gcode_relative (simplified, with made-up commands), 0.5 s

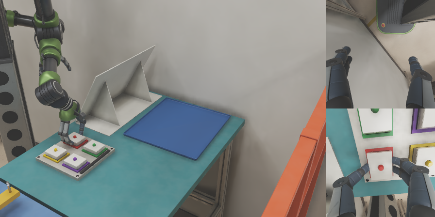R 125 -361 898, 4 -9 -99, -78 -62 2, 45, tips 0 -31 145, 12 31 146, -12 31 146. L 99 221 944, 12 -1 -99, -99 9 -12, 126, tips 0 75 145, 12 -74 147, -12 -74 147. Base. Camera 74 -1545 1695, 29 81 -50, 94 -33 1

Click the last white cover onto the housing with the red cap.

T1 G91 G1 X0.0 Y-0.8 Z8.2 A0.1 B0.1 C0.0 S54.5
T1 M100 (thumb) 0.0 -24.4 5.1
T1 M100 (index) 0.0 21.7 4.1
T1 M100 (middle) 0.0 22.7 4.1
T2 G91 G1 X0.1 Y-0.3 Z0.1
